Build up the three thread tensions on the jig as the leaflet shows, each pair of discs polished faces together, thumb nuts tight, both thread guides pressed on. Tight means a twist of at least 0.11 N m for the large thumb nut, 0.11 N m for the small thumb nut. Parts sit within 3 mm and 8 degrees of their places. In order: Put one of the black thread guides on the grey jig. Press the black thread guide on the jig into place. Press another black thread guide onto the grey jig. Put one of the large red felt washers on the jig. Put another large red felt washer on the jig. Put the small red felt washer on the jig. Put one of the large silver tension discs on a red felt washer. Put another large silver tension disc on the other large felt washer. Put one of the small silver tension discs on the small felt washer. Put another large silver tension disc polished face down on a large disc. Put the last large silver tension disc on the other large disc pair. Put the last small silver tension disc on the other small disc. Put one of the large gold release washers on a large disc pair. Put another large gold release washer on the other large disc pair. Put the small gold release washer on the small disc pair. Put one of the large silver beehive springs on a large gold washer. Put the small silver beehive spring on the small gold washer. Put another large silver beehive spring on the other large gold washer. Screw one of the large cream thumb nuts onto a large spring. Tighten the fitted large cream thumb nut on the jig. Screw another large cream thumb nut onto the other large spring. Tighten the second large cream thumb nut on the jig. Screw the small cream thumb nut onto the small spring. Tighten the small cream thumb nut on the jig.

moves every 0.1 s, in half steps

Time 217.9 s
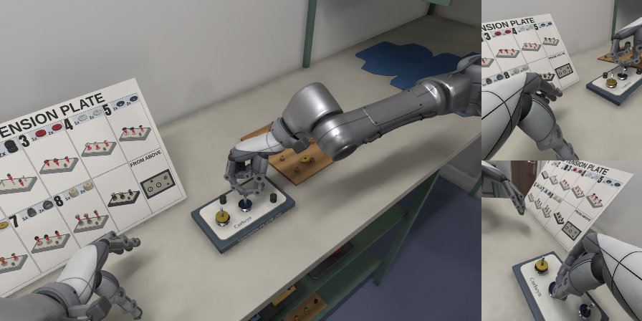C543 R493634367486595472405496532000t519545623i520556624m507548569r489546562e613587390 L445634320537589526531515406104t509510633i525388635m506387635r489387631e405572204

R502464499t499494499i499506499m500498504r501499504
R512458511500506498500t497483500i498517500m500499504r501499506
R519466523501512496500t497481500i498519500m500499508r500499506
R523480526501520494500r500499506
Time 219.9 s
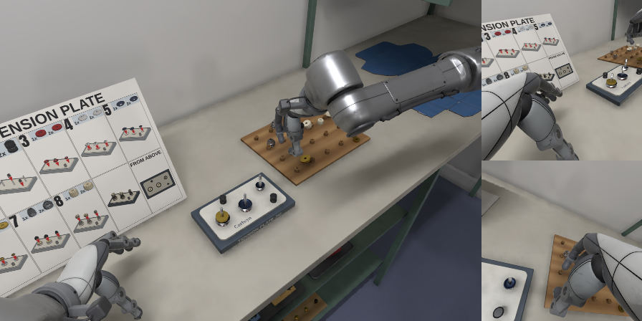C543 R518627395495599486469511594020t515525622i517576624m507547580r489544571e619575389 L446634320537589526531515406104t509510633i525388635m506387635r489387631e405572204

R528498529503530488500
R528500529503530488500
R530500530502530490500
R530500532502530490500e486494505
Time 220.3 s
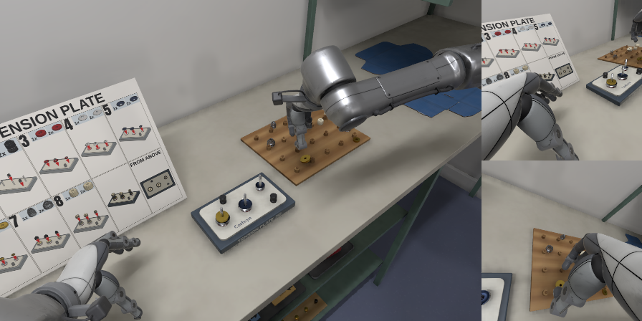C543 R524627402500599488491512599020t515525622i517576624m507547580r489544571e618574390 L445634320537589526531515406104t509510633i525388635m506387635r489387631e405572204

R530500532503530488500
R523500526503530488500
R517502523502530490500
R518512521502526490500
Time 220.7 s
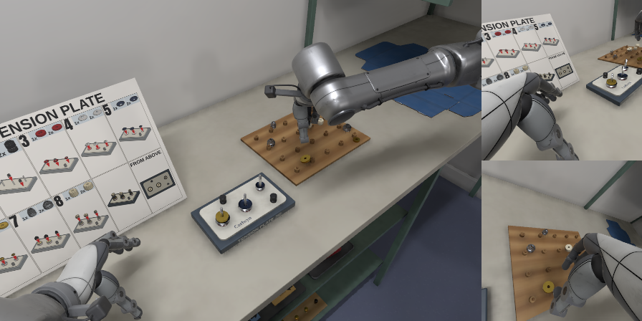C543 R530628408505599489516510598020t515525622i517576624m507547580r489544571e615574391 L445634320537589526531515406104t509510633i525388635m506387635r489387631e405572204

R520522521502518492500
R518536512503510497500
R514548501
R507546496
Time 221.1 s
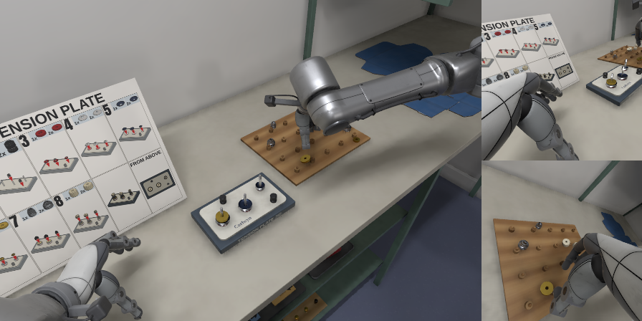C543 R533636411507599489522509597020t515525622i517576624m507547580r489544571e614577391 L446634320537589526531515406104t509510633i525388635m506387635r489387631e405572204

R503534495500500500500
R501522494
R503516495
R503510497
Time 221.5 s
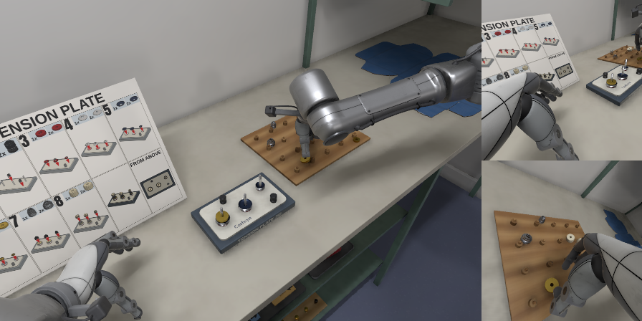C543 R534641410507599489523509597020t515525622i517576624m507547580r489544571e615581390 L445634320537589526531515406104t509510633i525388635m506387635r489387631e405572204

R503508497
R503508497
R503506497
hold
